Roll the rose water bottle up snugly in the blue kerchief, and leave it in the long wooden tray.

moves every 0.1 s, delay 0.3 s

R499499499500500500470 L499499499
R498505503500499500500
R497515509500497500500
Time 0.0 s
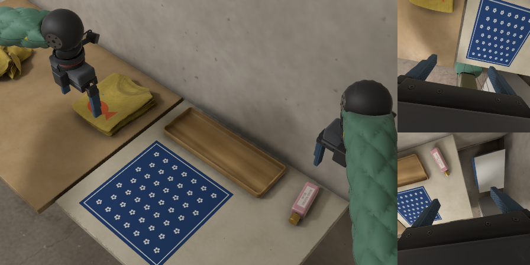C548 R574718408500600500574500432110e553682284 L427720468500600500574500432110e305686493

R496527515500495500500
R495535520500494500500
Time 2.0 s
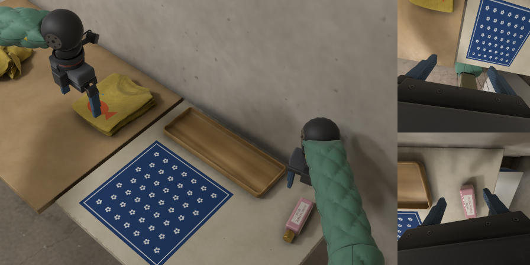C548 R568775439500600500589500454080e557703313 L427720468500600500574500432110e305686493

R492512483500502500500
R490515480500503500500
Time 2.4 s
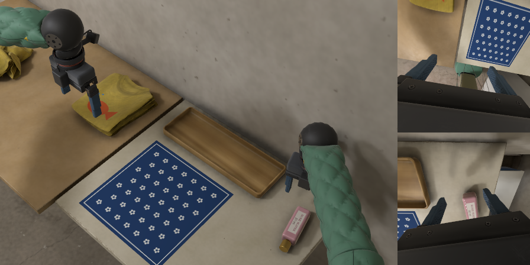C548 R566777436500600500588500453080e558703311 L427721468500600500574500432110e305686493

R492513484
R493510487500502500500
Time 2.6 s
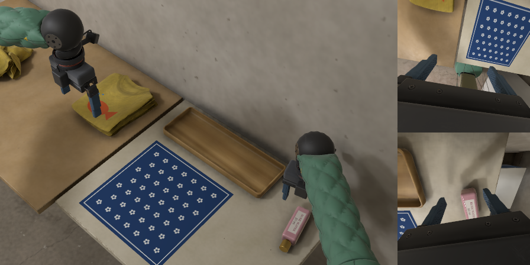C548 R564781432500600500587500451080e559705307 L427721468500600500574500432110e305686493

R496505492
hold
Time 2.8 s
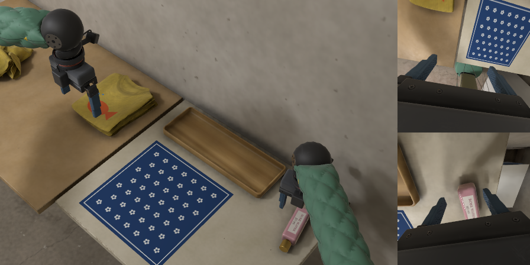C548 R562785428500600500586500449080e559705304 L427720468500600500574500432110e305686493

hold
hold
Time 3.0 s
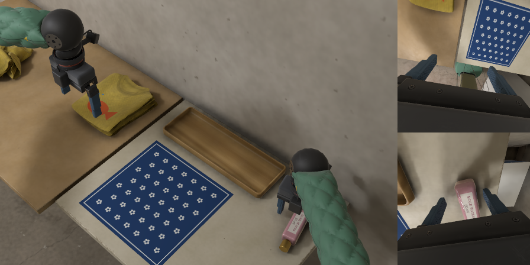C548 R561787426500600500585500448080e560707301 L427721468500600500574500432110e305686493

hold
R499498499
R499497498
hold
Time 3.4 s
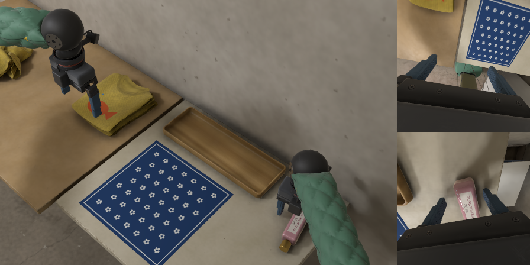C548 R561787426500600500585500448080e560707301 L427721468500600500574500432110e305686493

R499498499
hold
hold
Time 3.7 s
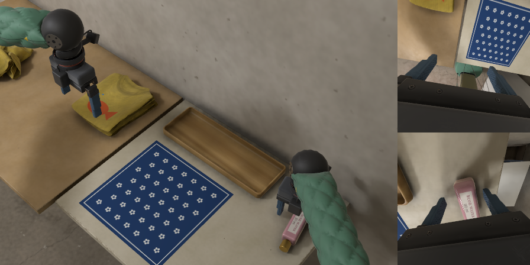C548 R561787425500600500585500448080e560707300 L427721468500600500574500432110e305686493

R499498499500500500460
R499498499500500500460
R500499499500500500460
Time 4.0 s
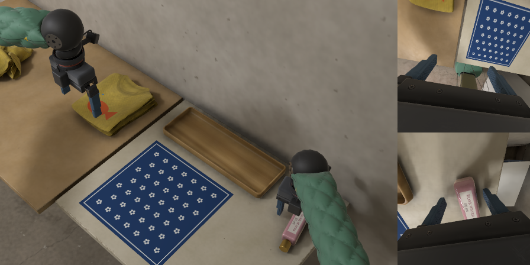C548 R561787426500600500585500448080e560707301 L427721468500600500574500432110e305686493

R500499499500500500460
R499499499500500500460
R499498499500500500461
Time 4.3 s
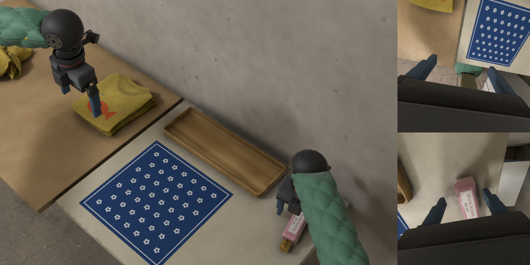C548 R561787426500600500585500448075e560707301 L427721468500600500574500432110e305686493

hold
hold
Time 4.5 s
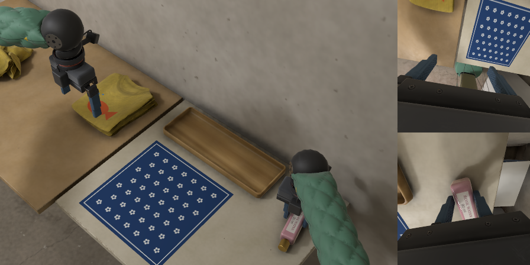C548 R561787425500600500585500448039e560707301 L427721468500600500574500432110e305686493

R498485500500504500500 L501502502500496500460
R495471500500509500500 L503507506500492500460
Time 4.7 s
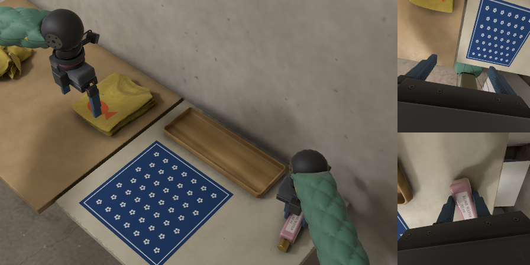C548 R561787425500600500585500448038e560707301 L427721468500600500574500432110e305686493

R488462501500513500500e495482506 L504511509500488500460
R482462502500517500500 L505513511500485500460
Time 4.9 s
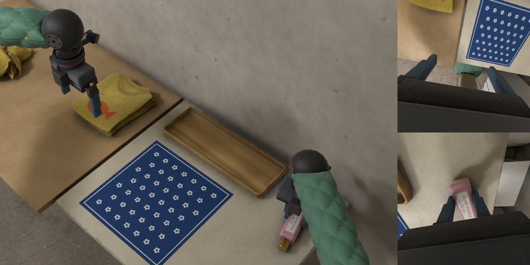C548 R561785426500600500584500446038e560706301 L427721468500600500575500434110e305686493

R474470505500519500500 L506514513500484500460
R469484505500519500500 L506515513500484500460
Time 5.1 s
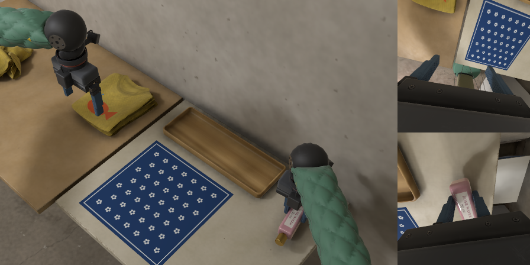C548 R559778426500600500579500438038e559702300 L429724470500600500581500441079e305687494

R464493506500519500500 L507515513501484500460e508502503
R463498506500518500500 L507514512501484500475e508501503
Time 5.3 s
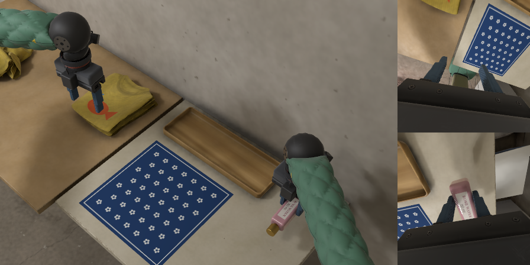C548 R554771427500600500569500428038e558698301 L430727473500600500587500451069e306688494

R461499506500518500500 L506513512500484499500e508503503
R461499506500519501500 L506515512500484499500
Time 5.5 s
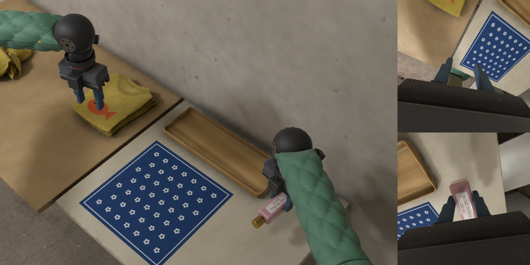C548 R546770428500600500558500419038e557696303 L431731477499600500592501462029e307688495

R461499506500519501500e494492522 L506515512500484500500
R462499506500518500500 L507514512500485500500
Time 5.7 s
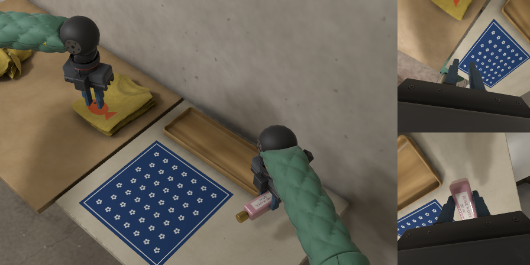C548 R540770429501600500550500413038e556695304 L433733479499600500596501470022e307688495

R462499506500518500500 L507514512501485500500
R461499507500519501500 L506514512501484500500
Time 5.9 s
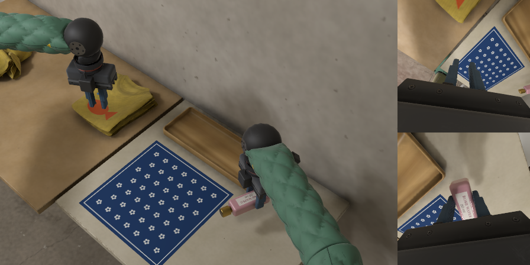C548 R532770431500600500536500407038e555693307 L434737481500600500598500482022e308689495

R461499506500519501500 L507514512500484500500
R462499506500518500500e491491525 L507514511500484500500e511502503
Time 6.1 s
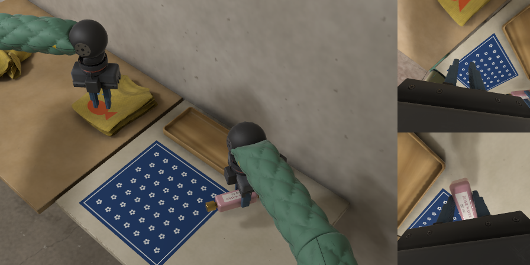C548 R523770432501600500523500403038e554690311 L435740484500600500600500493022e309690496

R462499506501518500500e490490525 L507514511501484500500
R461499506501519500500e490491526 L507513512501484499500
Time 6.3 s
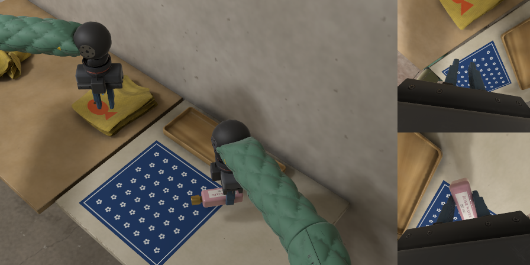C548 R515771434500600500509500400038e552688315 L437743488500600500600500506022e310691496

R461500505500519501500e489493528 L507514512500484499500
R463499506500518501500 L506513512500485500500
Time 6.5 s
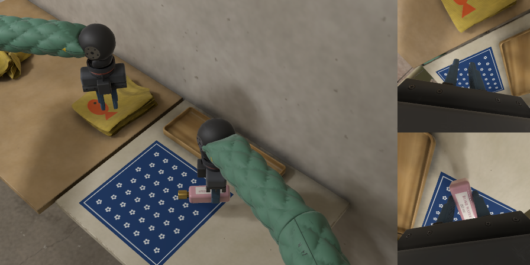C548 R507771436500600500496500400038e550686319 L438747490499600500598501518022e312691497

R463499506500518500500 L507514511500484500500
R462500505500519500500 L507514511500484500500
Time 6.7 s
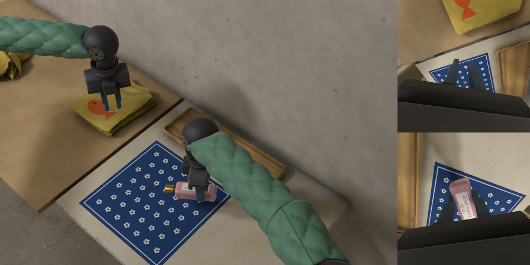C548 R496771438500600500477500403038e547681327 L440751494500600500595500532022e313692498

R463505505500519500500e485494530 L507514512501484500500
R468512505501518500500e487498529 L507513512501485500500
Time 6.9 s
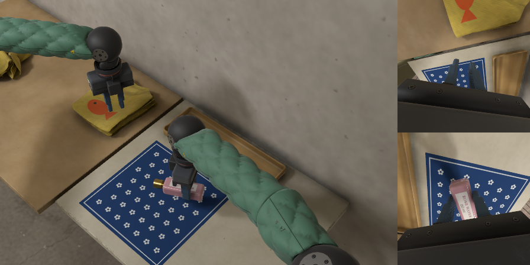C548 R488771439500600500465500406038e544679332 L442754497500600499590500543022e315693498

R475525503501518501500e490506528 L507514511500484500500
R483534502500516501500e494513527 L507514511500484500500
